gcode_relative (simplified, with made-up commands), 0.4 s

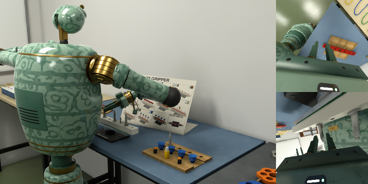R 276 -50 135, -64 66 -39, -72 -69 1, 28. L 289 342 228, -1 0 -100, 99 17 -1, 26. Base. Camera -916 -1044 586, 81 54 -23, 55 -84 -1

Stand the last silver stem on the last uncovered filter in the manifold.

T1 G91 G1 X-0.1 Y-18.9 Z40.6 A-2.1 B-2.2 C-1.0 S33.7
